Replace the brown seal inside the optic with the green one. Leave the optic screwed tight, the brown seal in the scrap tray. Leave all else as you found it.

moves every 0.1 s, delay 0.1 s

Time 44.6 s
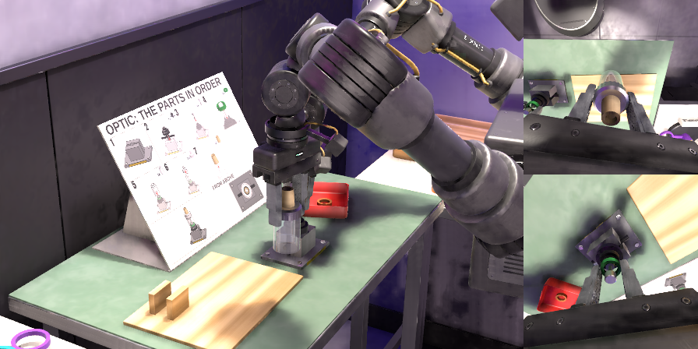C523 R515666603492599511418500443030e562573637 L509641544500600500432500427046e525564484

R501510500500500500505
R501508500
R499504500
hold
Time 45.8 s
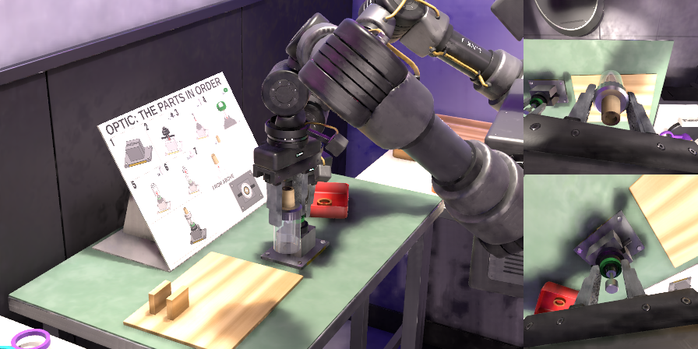C523 R515669603492599511418500443032e561576637 L509641544500600500432500427046e525564484

R500500500500500500516
hold
hold
hold
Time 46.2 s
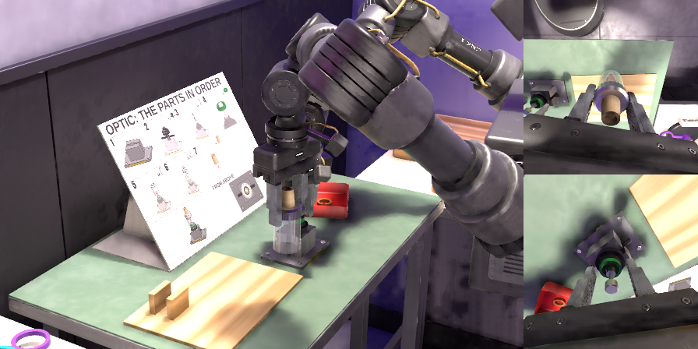C523 R515669603492599511418500443048e561576637 L509641544500600500432500427046e525564484

R500499500
R500491500
R500479499
R501466500
R502459501 L501500501
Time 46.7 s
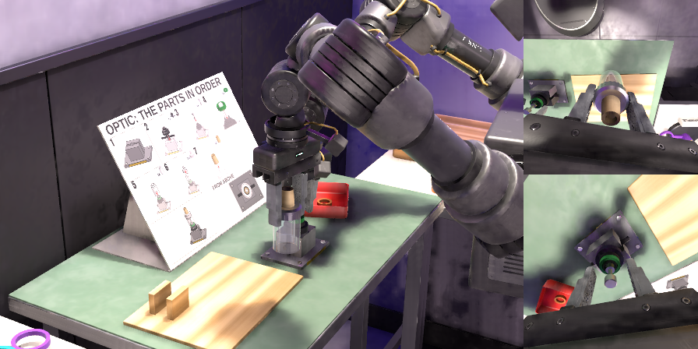C523 R515665603492599511418500443048e562574637 L508641544500600500432500427046e525564484

R509462512499500500500 L502499510
R518471526499500499500 L503499523
R526483539498500498500 L504499537
R530492545497500498500 L505499547
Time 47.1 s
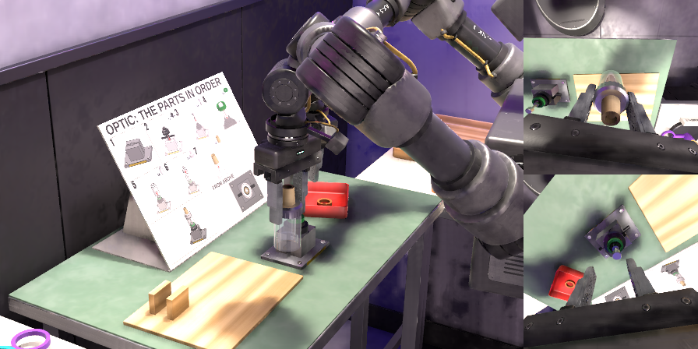C523 R518651607492599511418500443048e569565642 L509641548500600500432500427046e524563488

R531497546497500498500 L505500550e494492546
R531498544497500498500 L505500551e497493548
R532497544498500498500 L506499551
R532497544498500497500 L506499552
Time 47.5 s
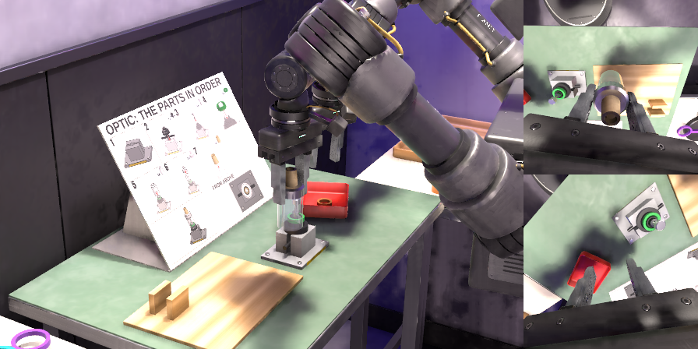C523 R531648625495600506418499443048e578561663 L511641567500600499432500427046e522560506

R531497544498500497500 L506499551
R531498544497500497500 L505500550
R529498542e535501539 L505500544e507499543
R527498538498500498500e533501532 L505500538
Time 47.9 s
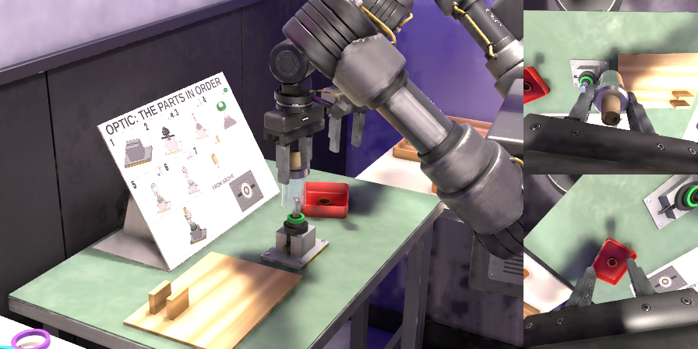C523 R543647643498600503418500442048e591561682 L513641588500600500432500427046e522560526

R523497531498500498500 L504499530
R519498525 L502499523
R511499515 L501500513
R504500506 L500500505
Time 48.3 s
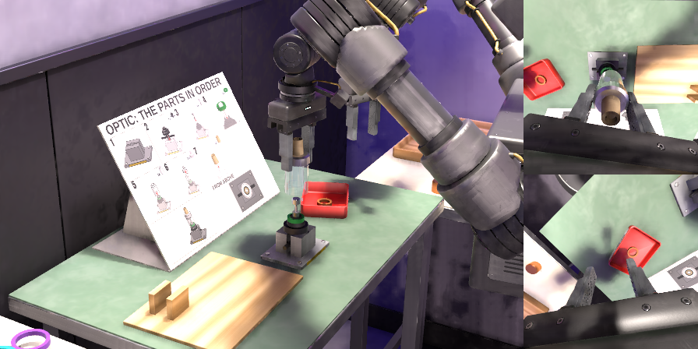C523 R553646656499600500418499442048e603562694 L515641601500600500432500427046e525560539

hold
R500499499
hold
hold
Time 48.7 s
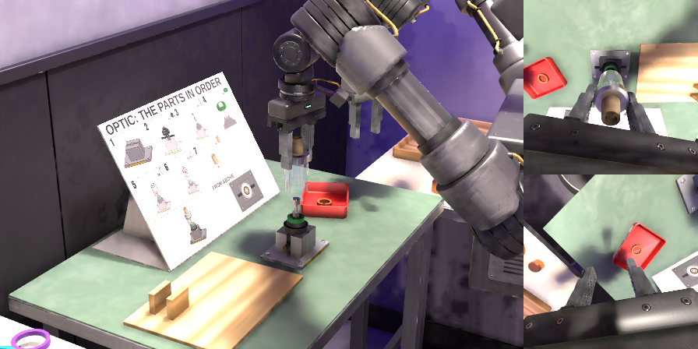C523 R554646658500600500418500442048e604562695 L515641603500600500432500427046e525561540

hold
hold
R500500500 L500499500
hold
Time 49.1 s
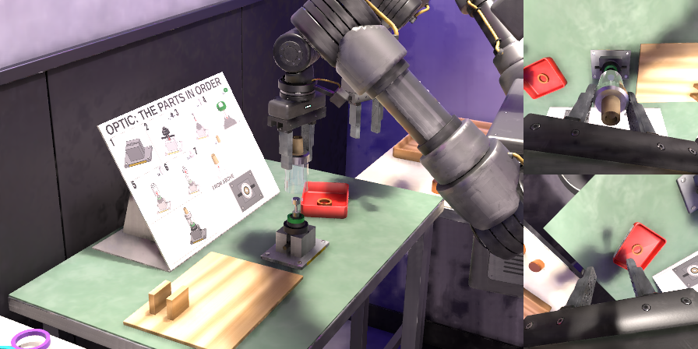C523 R554646658500600500418500442048e604562695 L515641603500600500432500427046e525561540

hold
hold
hold
L501513500
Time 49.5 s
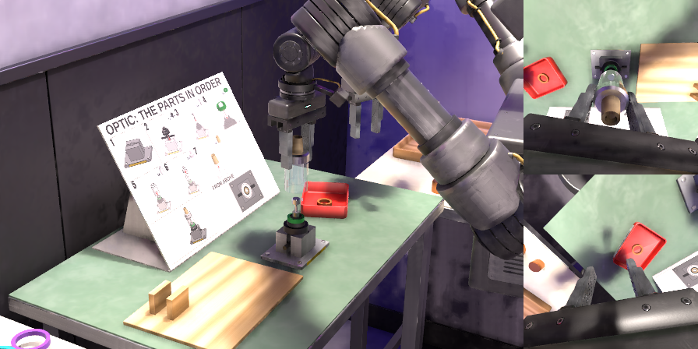C523 R554646658500600500418500442048e604562695 L515641603500600500432500427046e525560540

L501527500
L500532500
L499528500
L500521499
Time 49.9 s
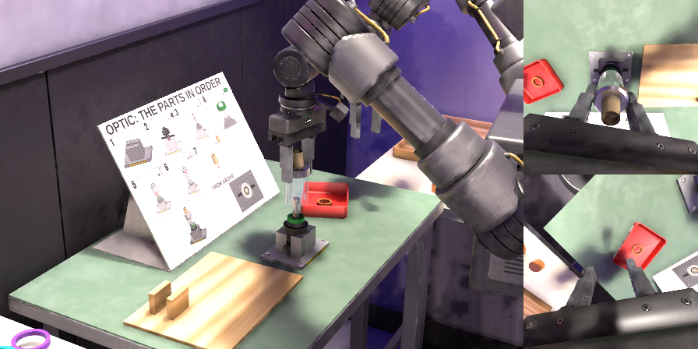C523 R554646658500600500418500442048e604562695 L515649603500600500432500427046e521565541

L501515499
L501511500e497504502
L500510500500504500500e499502503
L500506500500523500500e502498502
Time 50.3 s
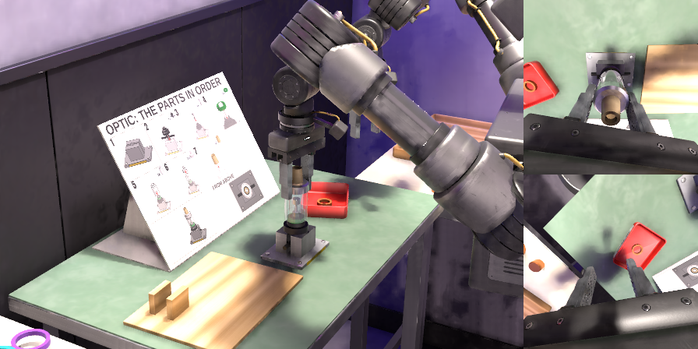C523 R554646658500600500418500442048e604562695 L515656603500600500432500427046e518569542

L500502500500544500500e506494501
L500501500500557500500
R500499500 L500501500500560500500
L500501500500560500500e509490502
